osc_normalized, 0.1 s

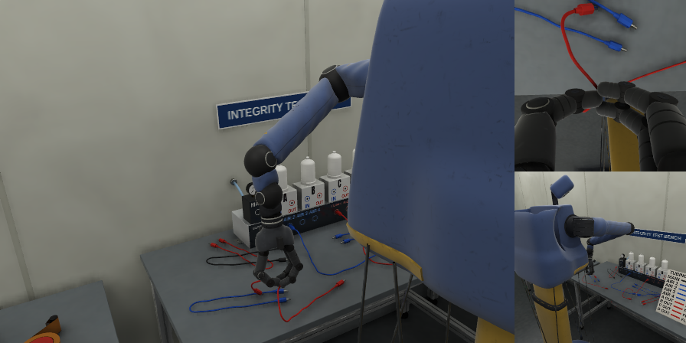R 463 119 108, -15 3 -99, -23 -97 1, 0, tips 0 -8 160, 15 5 160, -15 4 161. Base. Camera -361 719 799, 79 -52 -32, -57 -82 -6

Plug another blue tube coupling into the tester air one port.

[0.004, 0.039, -0.106, 0.002, -0.007, 0.032, 1.00, 0.000, 0.000, 0.000, 0.000, 0.000, 0.000, 0.000, 0.000, 0.000, 0.000, 0.000, 0.000]
